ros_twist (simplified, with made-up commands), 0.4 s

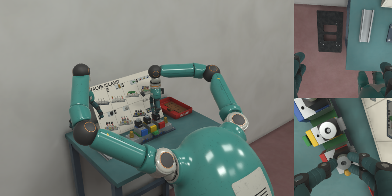R 529 -99 129, -1 0 -100, 93 -36 -1, 16, tips 0 -18 145, 12 15 146, -12 16 145. L 470 346 261, 0 0 -100, 0 -100 0, 126, tips 0 75 145, 12 -74 147, -12 -74 147. Base. Camera -750 920 1007, 72 -54 -44, -61 -79 -3

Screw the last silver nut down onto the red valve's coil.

right_twist: {linear: {x: -0.002, y: 0.002, z: 0.000}, angular: {x: 0.00, y: 0.01, z: -2.08}}
right_gripper: {position: 0.001}
right_thumb: {thumb_x: 0.000, thumb_y: 0.000, thumb_z: 0.000}
right_index: {index_x: 0.000, index_y: 0.000, index_z: 0.000}
right_middle: {middle_x: 0.000, middle_y: 0.000, middle_z: 0.000}
left_twist: {linear: {x: 0.000, y: 0.000, z: 0.000}, angular: {x: 0.00, y: 0.00, z: 0.00}}
left_gripper: {position: 0.126}
left_thumb: {thumb_x: 0.000, thumb_y: 0.000, thumb_z: 0.000}
left_index: {index_x: 0.000, index_y: 0.000, index_z: 0.000}
left_middle: {middle_x: 0.000, middle_y: 0.000, middle_z: 0.000}
cmd_vel: {linear: {x: 0.000, y: 0.000}, angular: {z: 0.000}}
